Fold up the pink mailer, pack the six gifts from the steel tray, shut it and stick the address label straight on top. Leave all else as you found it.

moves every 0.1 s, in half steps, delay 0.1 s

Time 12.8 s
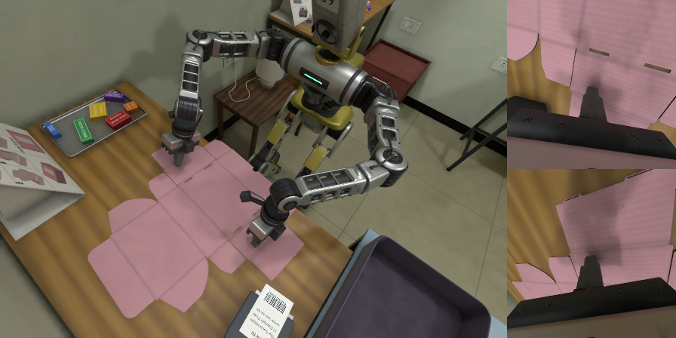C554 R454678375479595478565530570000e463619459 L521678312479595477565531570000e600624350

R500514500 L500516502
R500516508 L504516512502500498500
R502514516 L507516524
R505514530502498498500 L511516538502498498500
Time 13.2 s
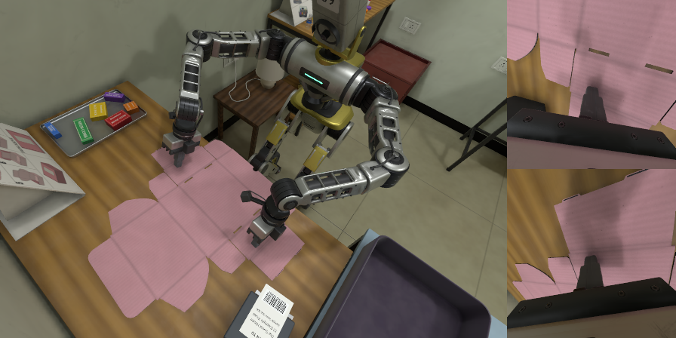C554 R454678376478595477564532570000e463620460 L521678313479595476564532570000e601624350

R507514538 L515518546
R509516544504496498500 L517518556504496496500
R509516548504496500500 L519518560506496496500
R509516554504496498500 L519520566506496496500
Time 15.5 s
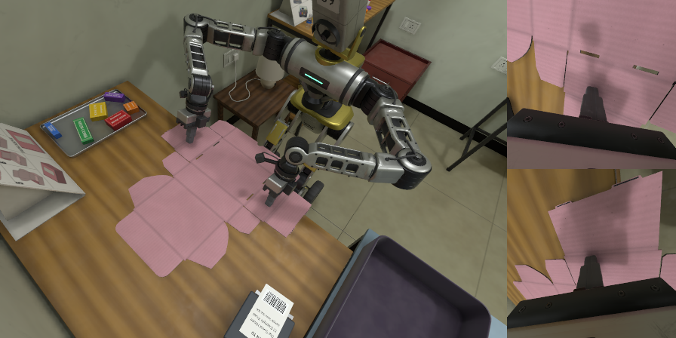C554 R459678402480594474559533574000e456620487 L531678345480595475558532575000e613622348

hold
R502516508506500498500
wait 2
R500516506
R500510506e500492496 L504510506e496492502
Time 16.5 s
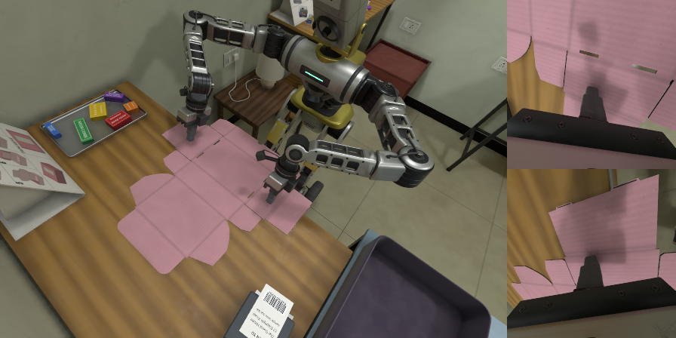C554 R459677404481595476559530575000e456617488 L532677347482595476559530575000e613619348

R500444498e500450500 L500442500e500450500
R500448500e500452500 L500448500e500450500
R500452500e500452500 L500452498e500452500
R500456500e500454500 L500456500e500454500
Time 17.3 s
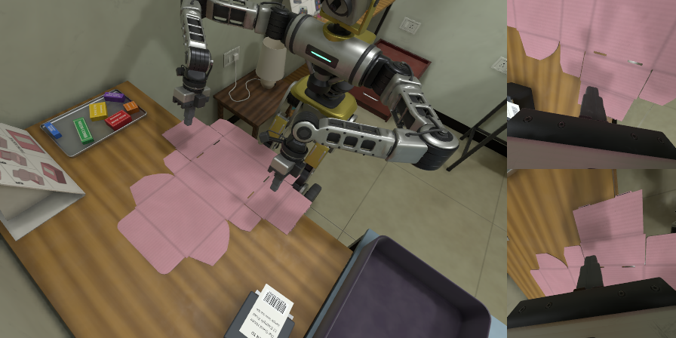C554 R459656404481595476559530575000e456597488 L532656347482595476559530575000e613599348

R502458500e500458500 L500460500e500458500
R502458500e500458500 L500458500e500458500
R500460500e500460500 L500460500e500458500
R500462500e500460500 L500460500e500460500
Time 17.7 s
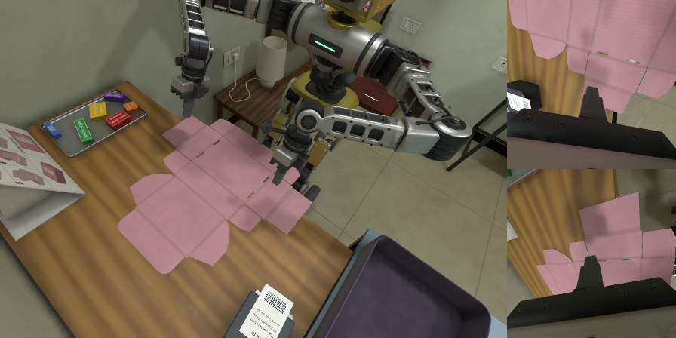C554 R459647404481595476559530575000e456588488 L532647347482595476559530575000e613590348

R500464500e500462500 L500462500e500462500
R500462500e500462500 L500464500e500464500
R500464500e500464500 L500466500e500464500
R500464500e500464500 L500466500e500464500
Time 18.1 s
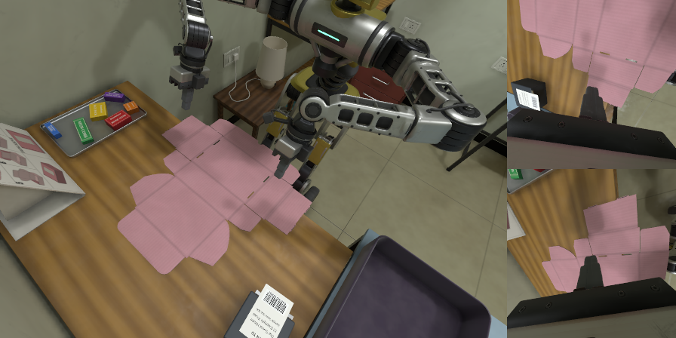C554 R459639404481595476559530575000e456580488 L532639347482595476559530575000e613582348

R500468500e500466500 L500466500e500464500
R500472500e500468500 L500470500e500468500
R500482500e500474500 L500480500e498474498
hold
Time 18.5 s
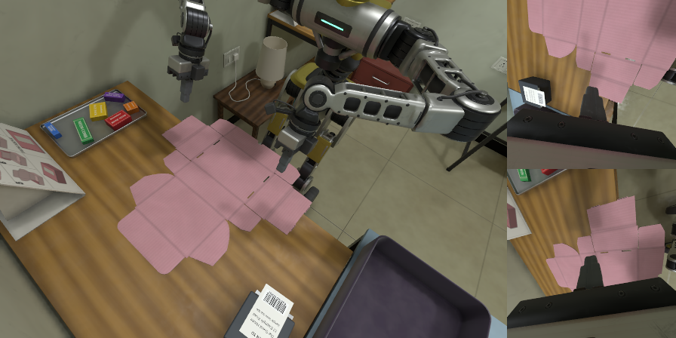C554 R459632404481595476559530575000e456572488 L532632347482595476559530575000e613574348

hold
hold
hold
hold
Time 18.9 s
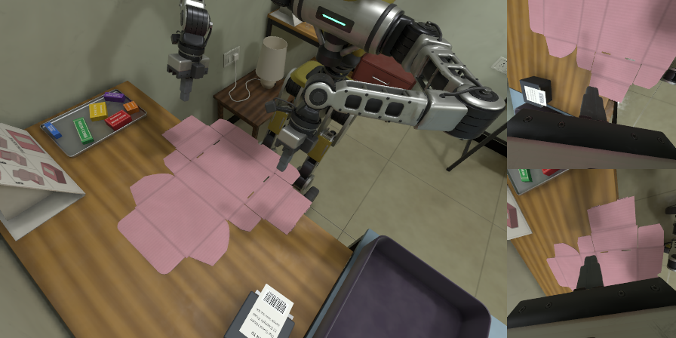C554 R459631404481595476559530575000e456571488 L532631347482595476559530575000e613573348

R534520509498500502500 L470528513506498496540
R566540519496500504500 L441560523512498492540
R581552524496500504500 L427574530514500488540
R581550524496500502500 L431572530514500490540
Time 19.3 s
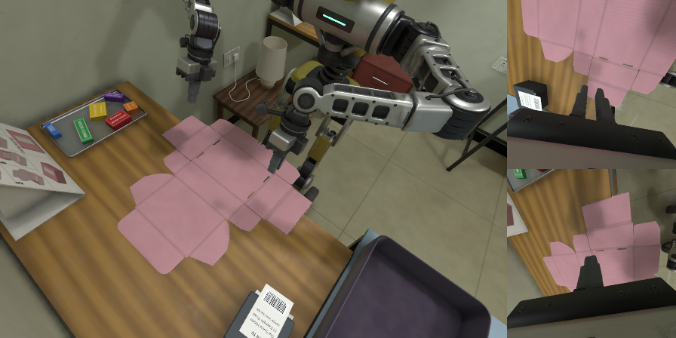C554 R466635406480595475558532575000e456572488 L526637350485597480559525577031e605575349

R583548524496500502500 L433570530514500490540
R583548524494500504500 L431570528514500490500
R581548522494498504500e503522462 L431570530514500490500
R583550522496498502500 L433570532514500492500
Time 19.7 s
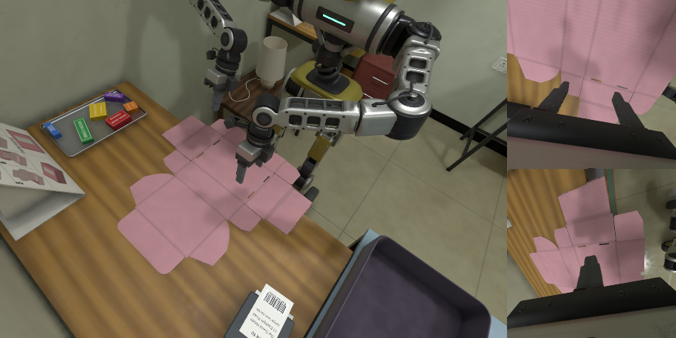C554 R484646411477593472557537573000e456577484 L511652356493599491561511579080e585584355

R581548524496500502500 L439574527512500492500
R581548526496500502500 L448576521508500494500
R581546524496500504500 L470566513504500496500
R581550522496500504500 L488552504
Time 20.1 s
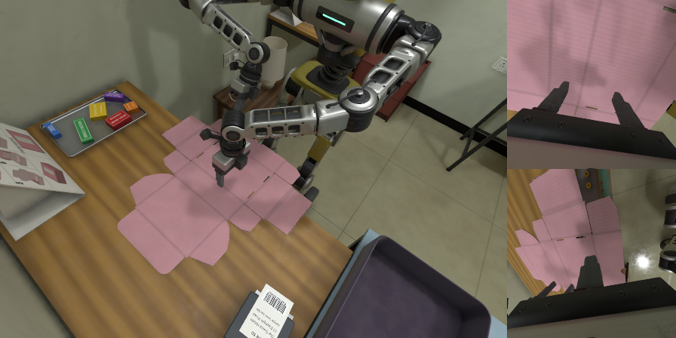C554 R501656417475592469556540572000e458585473 L498668361500600500561500579080e568595369

R572560518496500504500 L498540496
R556572515496500502500 L500532498
R532582507e529558473 L498524500
R510584500 L498520500
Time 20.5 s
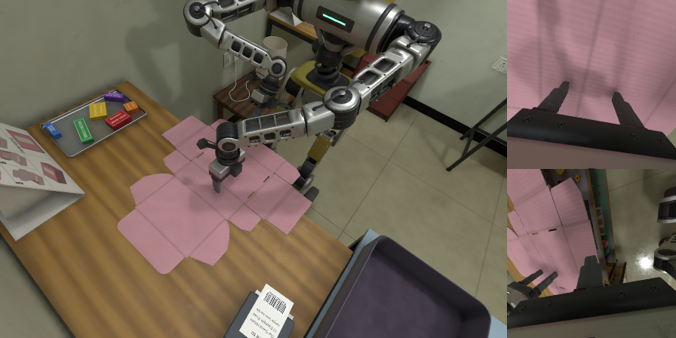C554 R516669421473590466555544571000e465600461 L496677362501600500561499579080e564600375

R496572492 L500516498
R490554488 L500522498
R490530490 L500524498
hold
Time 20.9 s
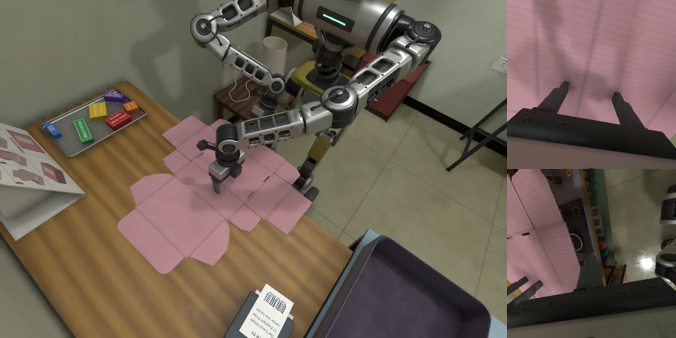C554 R517684420472590465555544571000e468607460 L496678362501600500561499579080e563601376

hold
R498500498
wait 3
R496502496
hold
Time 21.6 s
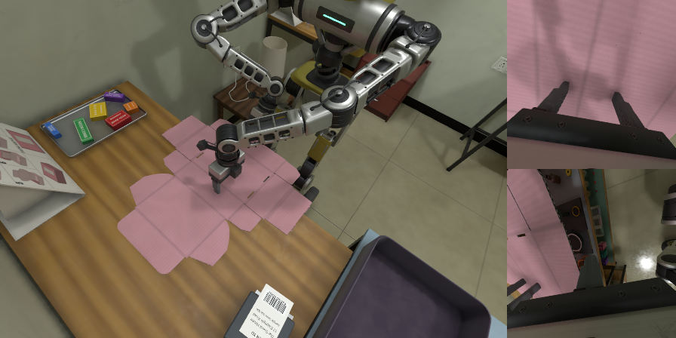C554 R516686419473590465555544571000e468608460 L496678362501600500561499579080e563601377

hold
hold
R490476488502500498500
R484452480504500496500
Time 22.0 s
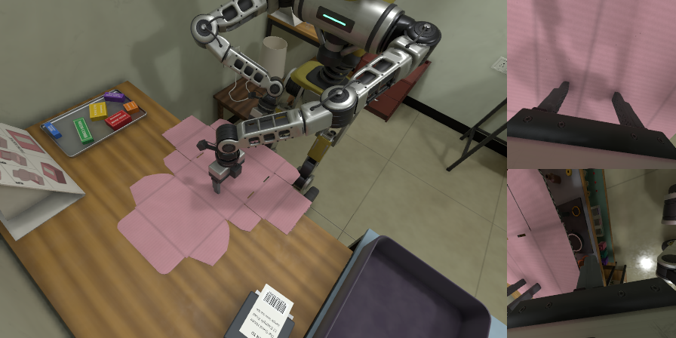C554 R516685419473590466555544571000e468608460 L496678362501600500561499579080e563601377

R481440476508500494500
R479440472510500492500
R473442463510500492500 L502524502500502500500
R467448455510500492500e486442500
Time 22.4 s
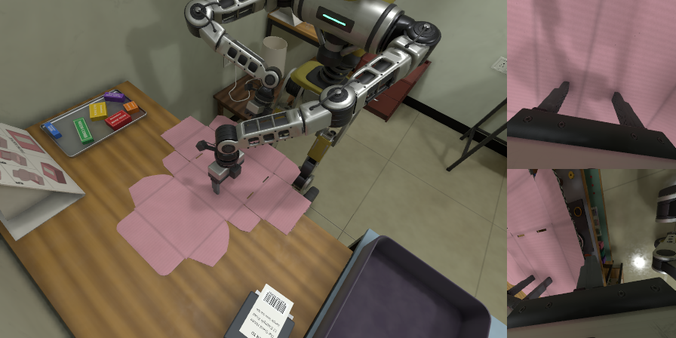C554 R513673416478593472557536574000e464599461 L496678361500600501561499579080e562601377

R459460443506502494500
R453472437504502496500
R451490439
R453502439
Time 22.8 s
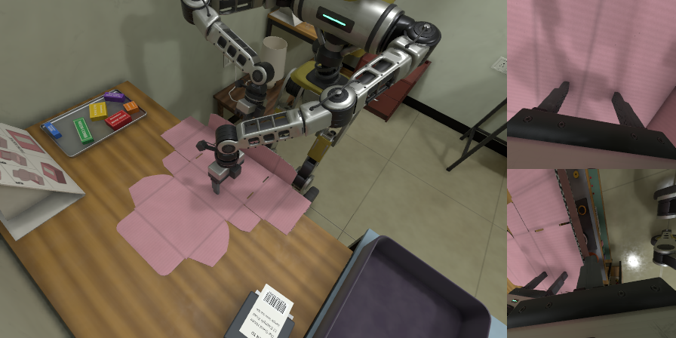C554 R505664405482596477559529576000e462589461 L496678361500600501561499579080e562602377

R457516447
R463526455
R471530467502500500500
R477528474
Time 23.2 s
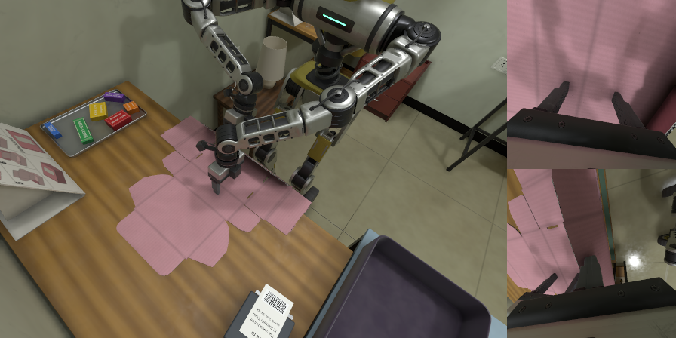C554 R498668395482596477559529576000e463589459 L496678361500600501561499579080e562601377

R484522484502500500500
R488518488500500500500
R490516490
R494510496
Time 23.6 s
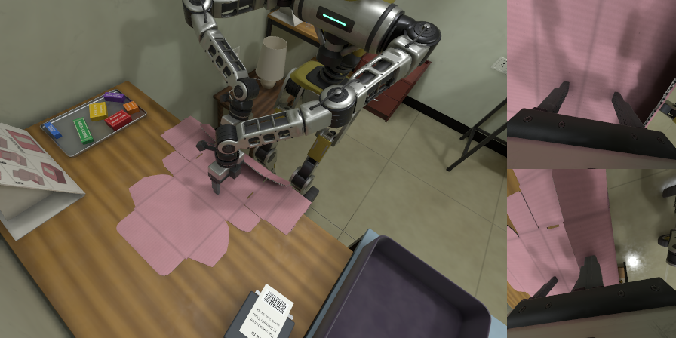C554 R496670393483596479559527576000e464590458 L496678361500600501561499579080e562602377

R508492516498500502500
R527474537498500502500e490482514
R543476557e490482514
R545488563502500496500
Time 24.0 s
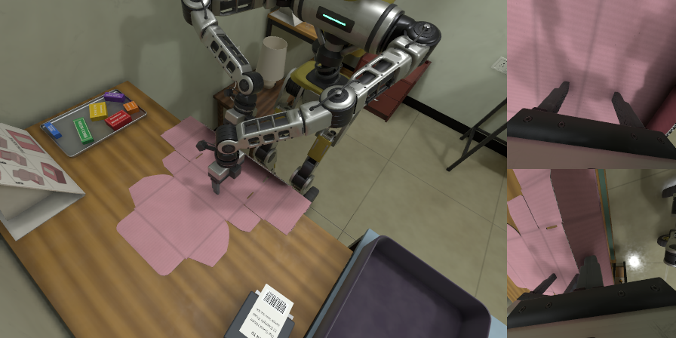C554 R500666398482596477558529576000e463589459 L496678361500600501561499579080e562601377

R532508567500498488500
R512524570494496478500
R492534568487492472500
R477534567485492472500
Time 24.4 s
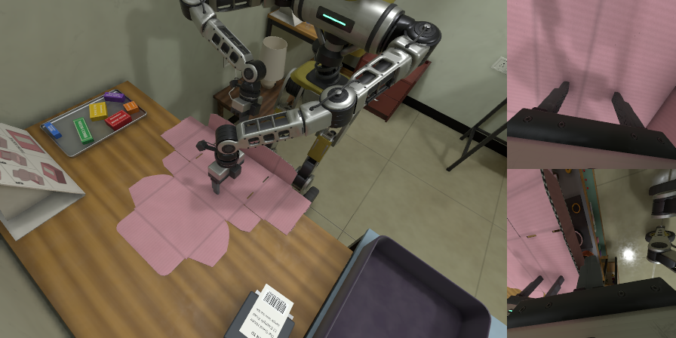C554 R505669413493596474560525576000e459590469 L496678361500600501561499579080e562601377

R462526569490494478500
R452516569494496488500
R453508559498498494500
R463504543
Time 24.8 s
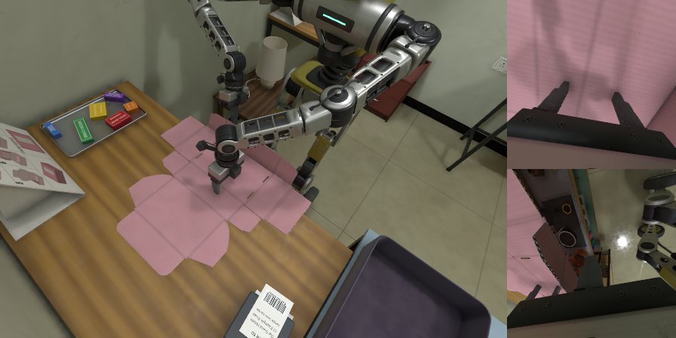C554 R497673427506594467560523577000e456590496 L496678361500600501561499579080e562601377

R478502522
hold
hold
R498502498
R492502496498500502540e500496496
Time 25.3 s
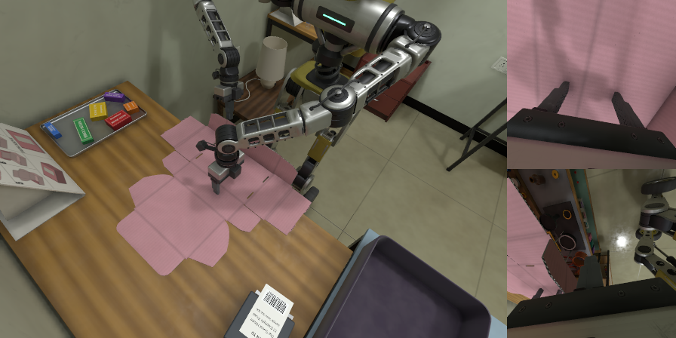C554 R493673432507594467560523577000e457588505 L496678361500600501561499579080e562601377

R470502485490500508540e500494504
R449500471484498512540
R449492459488500510500
R463484447494500504500
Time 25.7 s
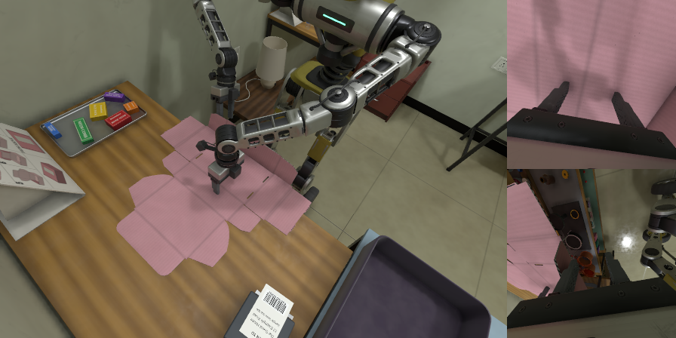C554 R487673429502592461558531576050e457587506 L496678361500600501561499579080e562601377

R485482438
R505484436
R523488441
R533494451
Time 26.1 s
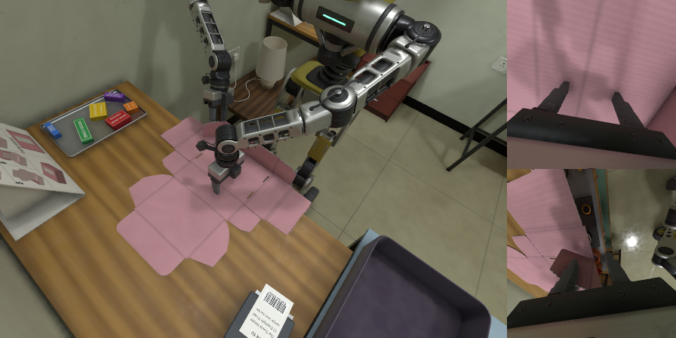C554 R484670417501591459557533575050e456587498 L496678361500600501561499579080e562601377

R537500465e501506450
R535504477
R522504488
hold
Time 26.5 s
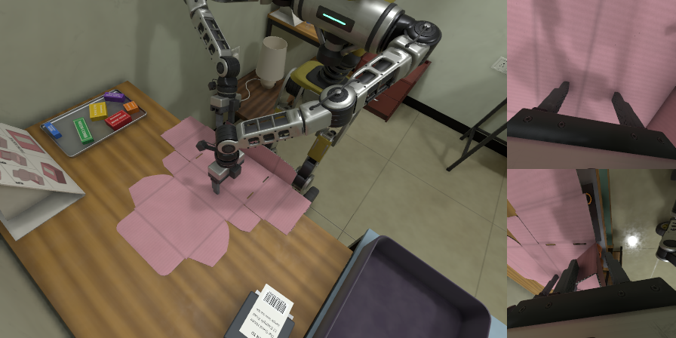C554 R491669409500591459557534575050e456588487 L496678361500600501561499579080e562601377

R500502498
hold
hold
hold
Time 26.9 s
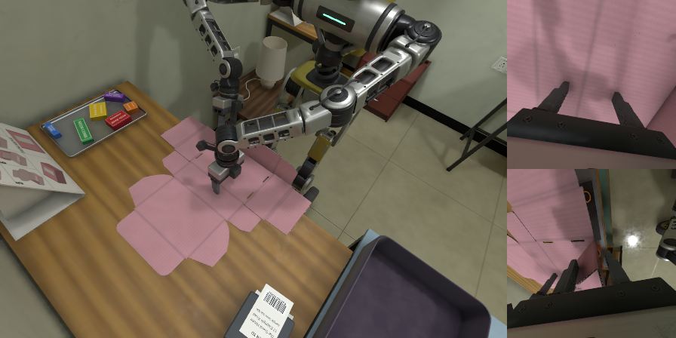C554 R492669409500591458557534575050e456589486 L496678361500600501561499579080e562601377

R500502500
R500504500
hold
hold
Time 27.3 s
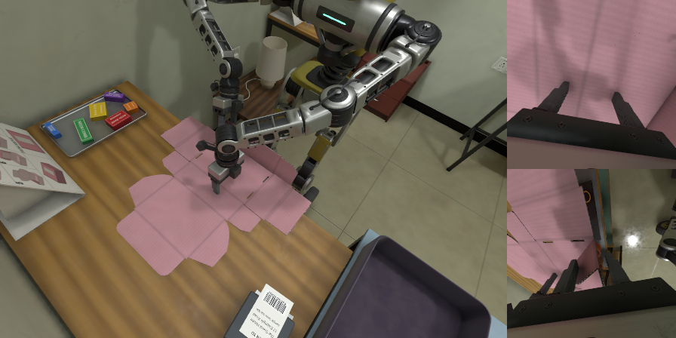C554 R492669409500591458557534575050e456589487 L496678361500600501561499579080e562601377

hold
R518504490500500500462
R534504481
R528502483
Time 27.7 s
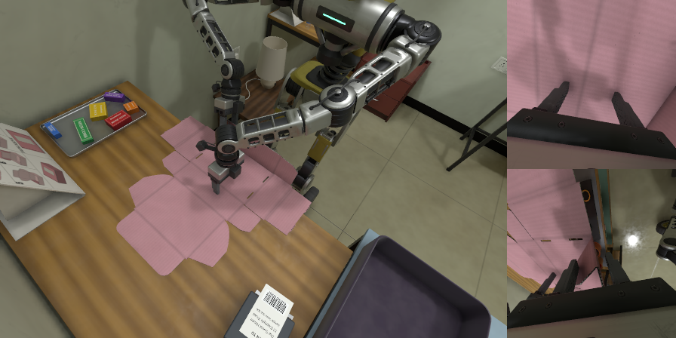C554 R495670408500591458557534574035e456589485 L496678361500600500561499579080e562601377

R510502494
hold
hold
hold
R468478517500500500533
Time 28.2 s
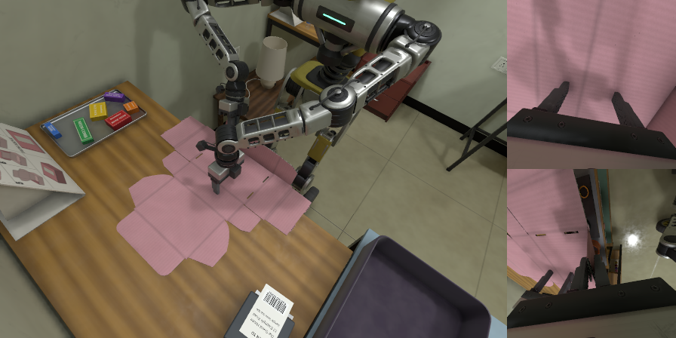C554 R497670407500591458557534575012e457591482 L496678361500600501561499579080e562601377

R441452533
R445430537500496500500
R467426527498490502500
R464452499496480506500e501466534
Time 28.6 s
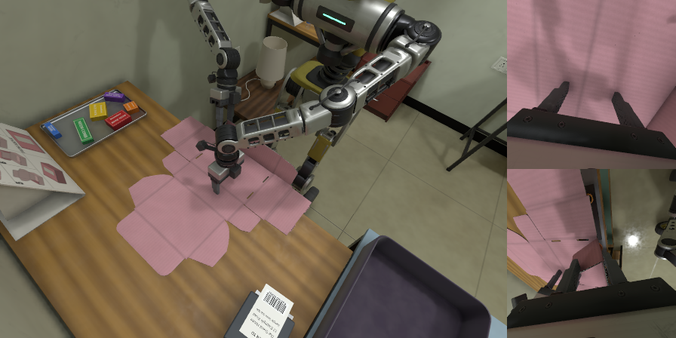C554 R489661413501591458557534575045e456584494 L496678361500600500561499579080e562601377

R451486473494470508500e498480508 L506520504
R447504461492466508500e498490490 L520500506
R449508461492468508500 L540476511
R449506463492468508500 L566470513
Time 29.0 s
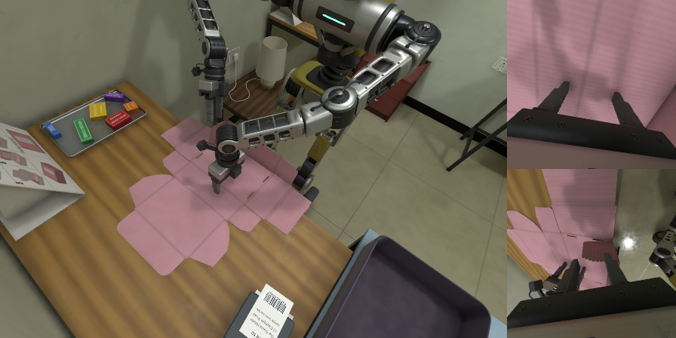C554 R480655409505589454539540583045e456580498 L497678362501600501561499579080e565601374

R449508463492466508500 L586482518500498500500
R447510461490464508500 L586498518
R447510461490464510500 L570502514
R447510463490466510500 L544510509
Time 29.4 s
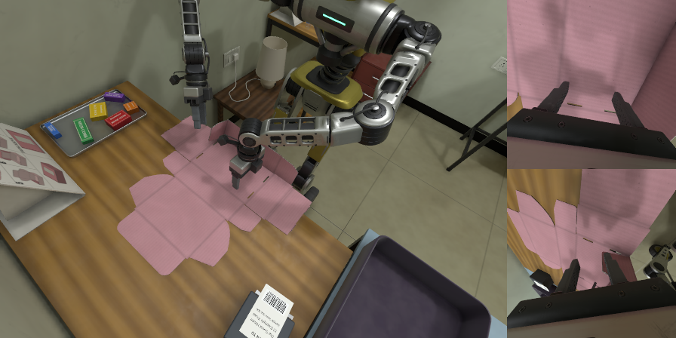C554 R469657401511586451516547587045e455580494 L513675366500600500561500580080e581597360

R447510463492466510500 L522522504
R449514463492464508500 L508524502
R449518461490464508500 L502520500
R449526463490464510500 L502516502
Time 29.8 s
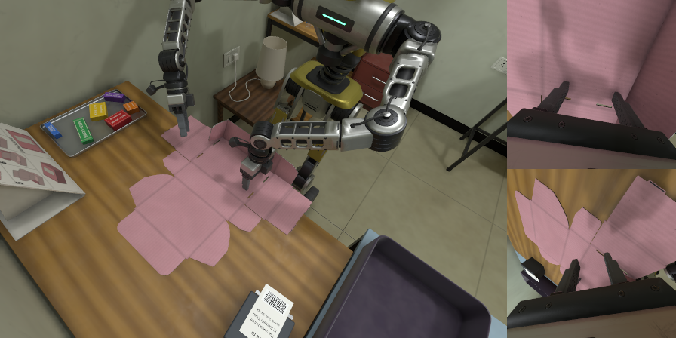C554 R458659393519584450491553585045e456585487 L519678367500600500560499580080e586598357

R449532465490464510500 L502518500
R451540469492466510500 L502520500496500502500
R455546471492470510500 L502520500490500508500
R472550481494480506500 L502520500486500510500
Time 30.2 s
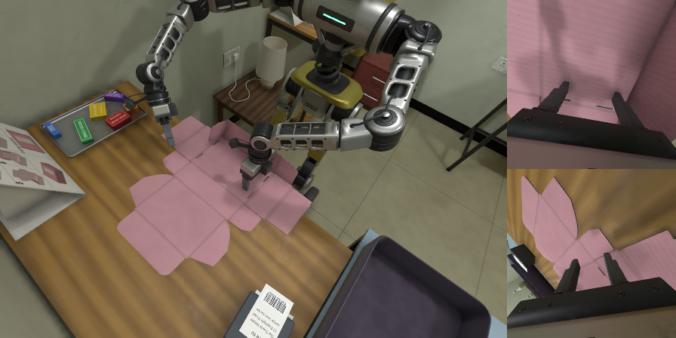C554 R448665385527582450467557575045e459595475 L519678367500600500561500580080e586598358

R486548492 L502520498486500510500
R494532498 L502520498
R496514498 L500520498496500504500
R498504498
